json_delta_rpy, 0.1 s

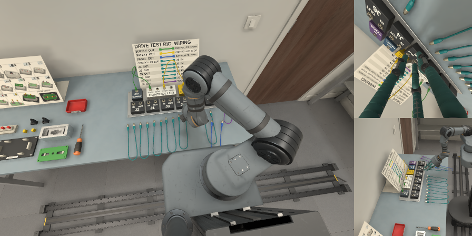R 498 22 101, 67 -3 -75, -75 -2 -67, 31. Base. Head -8 62. Camera 3 160 903, 46 -7 -88, -14 -99 0

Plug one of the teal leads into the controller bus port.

{"arm": {"position": {"x": -6.5, "y": -17.1, "z": -4.4}, "rotation": {"roll": -5.3, "pitch": 0.1, "yaw": 5.2}}}
